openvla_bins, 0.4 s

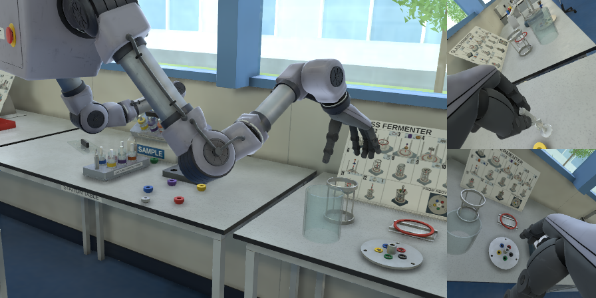R 290 15 1163, -3 96 27, 84 -12 53, 96, tips 15 -12 123, 26 105 124, 5 106 125, -16 106 122, -40 102 103. L -76 20 1677, 6 97 25, -97 0 23, 2, tips 14 -36 124, 21 -57 127, 5 -49 123, -12 -43 56, -28 -40 51. Base. Camera 1425, 3 -96 -27

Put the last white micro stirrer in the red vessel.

128 128 128 128 128 128 255 128 128 128 128 128 128 128 128 128 128 128 128 128 128 128 64 103 166 128 103 119 0 128 128 128 128 128 128 128 128 128 128 128 128 128 128 128 128 128 128
